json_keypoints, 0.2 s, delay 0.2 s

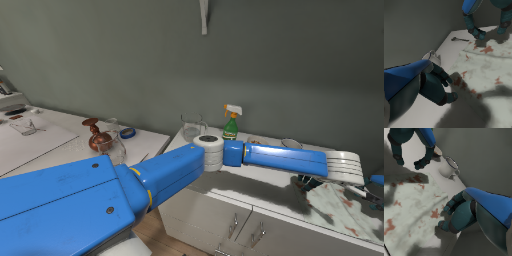R 638 -333 159, -1 0 -100, 84 55 -1, 28, tips 15 25 124, 21 68 125, 4 68 125. L 595 -158 156, 0 1 -100, -100 2 0, 26, tips 15 -26 124, 21 -67 125, 4 -68 125. Base. Head 33 35. Camera 129 45 610, 69 45 -57, 55 -84 0
{"right": {"points": [639.1, -333.0, 278.9, 618.2, -345.7, 159.1, 658.0, -319.7, 158.8], "thumb": [15.1, 25.3, 124.2], "index": [21.1, 67.8, 125.4], "middle": [4.2, 67.9, 125.2]}, "left": {"points": [595.5, -159.6, 276.1, 571.8, -157.7, 156.2, 618.1, -158.6, 156.0], "thumb": [15.3, -26.2, 123.8], "index": [21.0, -67.0, 124.8], "middle": [4.3, -68.1, 124.8]}, "base": [0.0, 0.0, 0.000], "head": [0.579, 0.604]}

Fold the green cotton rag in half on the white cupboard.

{"right": {"points": [645.5, -338.2, 270.9, 625.9, -351.8, 150.9, 665.7, -324.6, 151.0], "thumb": [15.1, 25.7, 124.4], "index": [21.0, 67.9, 125.5], "middle": [4.2, 67.8, 125.5]}, "left": {"points": [597.0, -172.0, 269.7, 572.9, -170.7, 149.7, 621.3, -171.8, 149.8], "thumb": [15.3, -24.8, 124.2], "index": [21.0, -67.8, 125.0], "middle": [4.3, -68.7, 124.9]}, "base": [0.0, -0.1, 0.000]}
